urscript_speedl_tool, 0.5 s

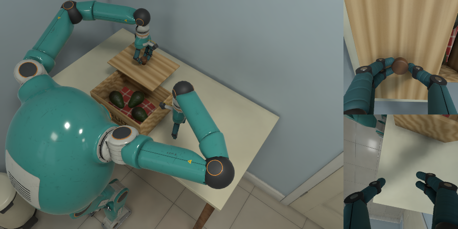R 81 943 588, 0 100 1, 30 -1 95, 65, tips 0 -42 145, 12 41 146, -12 41 146. L -84 939 973, 0 100 0, -61 0 -79, 25, tips 0 22 145, 12 -21 147, -12 -20 147. Base. Camera 1135, 5 82 57, 100 -6 0

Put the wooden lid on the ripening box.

speedl(in_tool([0.000, 0.000, 0.000, 0.00, 0.00, 0.00]), a=5) # right
rq_move(122) # right
set_thumb([0.000, 0.000, 0.000]) # right
set_index([0.000, 0.000, 0.000]) # right
set_middle([0.000, 0.000, 0.000]) # right
speedl(in_tool([0.056, 0.132, -0.002, 0.00, 0.00, 0.00]), a=5) # left
rq_move(233) # left
set_thumb([0.000, 0.000, 0.000]) # left
set_index([0.000, 0.000, 0.000]) # left
set_middle([0.000, 0.000, 0.000]) # left
set_base([0.000, 0.000, 0.000])
